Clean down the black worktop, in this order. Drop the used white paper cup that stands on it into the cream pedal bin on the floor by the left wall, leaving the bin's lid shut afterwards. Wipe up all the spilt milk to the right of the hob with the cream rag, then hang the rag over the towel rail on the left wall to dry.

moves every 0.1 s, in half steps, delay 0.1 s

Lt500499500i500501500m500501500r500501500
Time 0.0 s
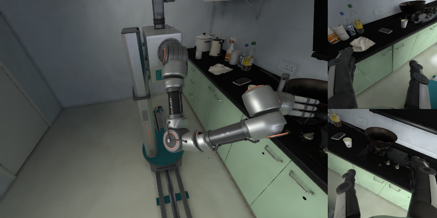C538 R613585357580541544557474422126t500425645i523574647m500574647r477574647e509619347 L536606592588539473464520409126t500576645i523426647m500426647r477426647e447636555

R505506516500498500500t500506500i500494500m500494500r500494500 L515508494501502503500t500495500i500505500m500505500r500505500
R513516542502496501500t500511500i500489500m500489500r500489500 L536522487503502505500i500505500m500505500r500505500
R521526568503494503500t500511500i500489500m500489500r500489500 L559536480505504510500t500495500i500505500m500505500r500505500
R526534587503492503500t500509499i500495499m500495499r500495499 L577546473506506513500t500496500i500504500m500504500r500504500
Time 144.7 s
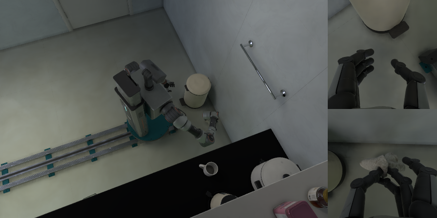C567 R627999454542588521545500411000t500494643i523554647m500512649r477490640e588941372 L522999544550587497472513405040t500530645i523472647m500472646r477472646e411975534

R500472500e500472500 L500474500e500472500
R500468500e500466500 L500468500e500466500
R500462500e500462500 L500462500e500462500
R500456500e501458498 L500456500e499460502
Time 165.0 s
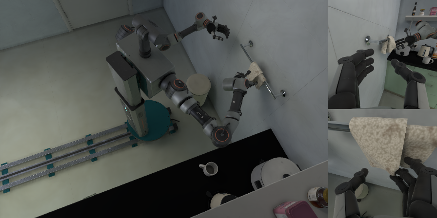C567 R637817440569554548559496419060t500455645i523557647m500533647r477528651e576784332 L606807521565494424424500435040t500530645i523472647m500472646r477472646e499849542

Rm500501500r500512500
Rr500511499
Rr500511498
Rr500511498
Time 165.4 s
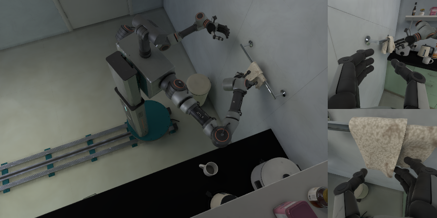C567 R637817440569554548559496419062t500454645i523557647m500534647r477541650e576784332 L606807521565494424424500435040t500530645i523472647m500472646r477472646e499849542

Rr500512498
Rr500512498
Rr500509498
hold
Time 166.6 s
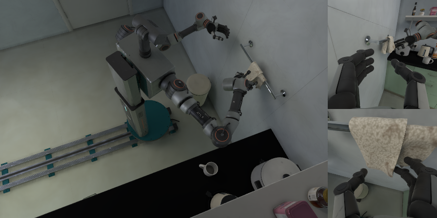C567 R637817440569554548559496419062t500455645i523557647m500534647r477557647e576784332 L606807521565494424424500435040t500530645i523472647m500472646r477472646e499849542

hold
hold
hold
hold
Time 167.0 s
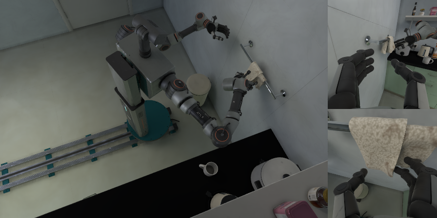C567 R637817440569554548559496419062t500455645i523557647m500534647r477557647e576784332 L606807521565494424424500435040t500530645i523472647m500472646r477472646e499849542

hold
hold
hold
hold
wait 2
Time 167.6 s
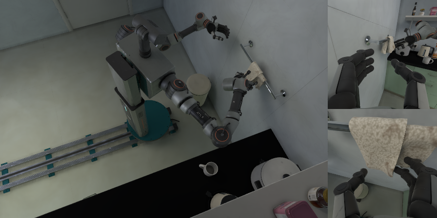C567 R637817440569554548559496419062t500455645i523557647m500534647r477557647e576784332 L606807521565494424424500435040t500530645i523472647m500472646r477472646e499849542

R486504492
R472510485e481498485
R466510484
R466508484
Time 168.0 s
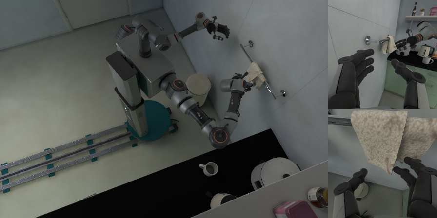C567 R632818438569554548559496419062t500455645i523557647m500534647r477557647e572784329 L606807521565494424424500435040t500530645i523472647m500472646r477472646e499850542

R466510484498500504500
R463510485494500508500
R450508483488500514500
R438508480484498521500
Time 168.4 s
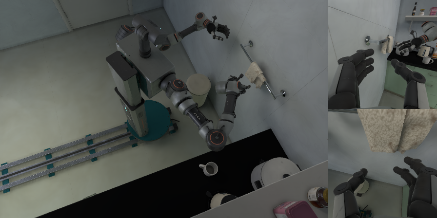C567 R625820435567558546559496419062t500455645i523557647m500534647r477557647e568782327 L606807521565494424424500435040t500530645i523472647m500472646r477472646e499850542

R433508478482498525500
R433508478481498526500
R446508482484498521500
R464506487488500514500
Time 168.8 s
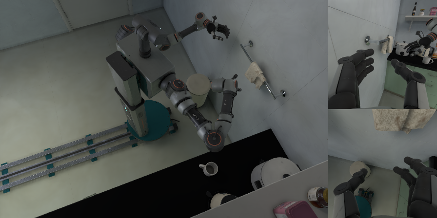C567 R610822430555574538561496421062t500455645i523557647m500534647r477557647e566780325 L606807521565494424424500435040t500530645i523472647m500472646r477472646e499850542

R480502494494500508500
hold
hold
hold
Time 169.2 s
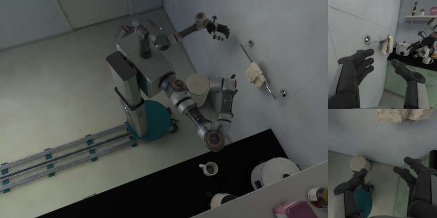C567 R606823429551578535561496421062t500455645i523557647m500534647r477557647e566780326 L606807521565494424424500435040t500530645i523472647m500472646r477472646e499850542

hold
hold
hold
hold
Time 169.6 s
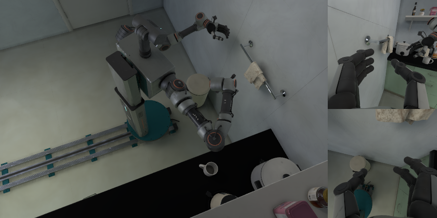C567 R606823429551578535561496421062t500455645i523557647m500534647r477557647e566780326 L606807521565494424424500435040t500530645i523472647m500472646r477472646e499850542

hold
hold
hold
hold
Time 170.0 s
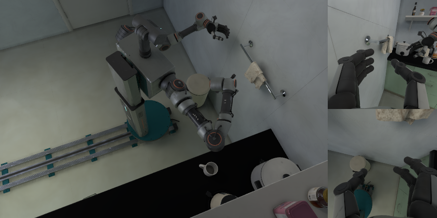C567 R606823429551578535561496421062t500455645i523557647m500534647r477557647e566780326 L606807521565494424424500435040t500530645i523472647m500472646r477472646e499850542

hold
hold
hold
hold
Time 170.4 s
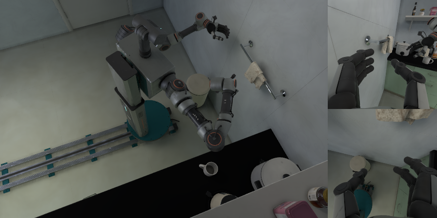C567 R606823429551578535561496421062t500455645i523557647m500534647r477557647e566780326 L606807521565494424424500435040t500530645i523472647m500472646r477472646e499850542

hold
hold
hold
hold
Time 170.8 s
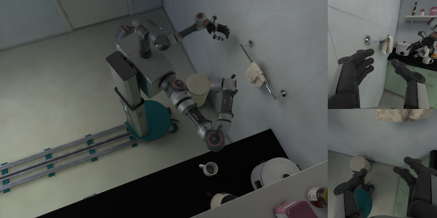C567 R606823429551578535561496421062t500455645i523557647m500534647r477557647e566780326 L606807521565494424424500435040t500530645i523472647m500472646r477472646e499850542

hold
hold
hold
hold
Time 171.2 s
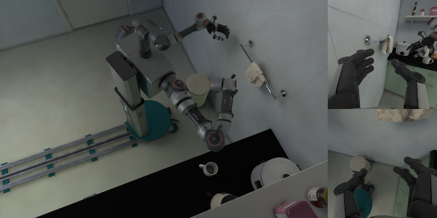C567 R606823429551578535561496421062t500455645i523557647m500534647r477557647e566780326 L606807521565494424424500435040t500530645i523472647m500472646r477472646e499850542

done
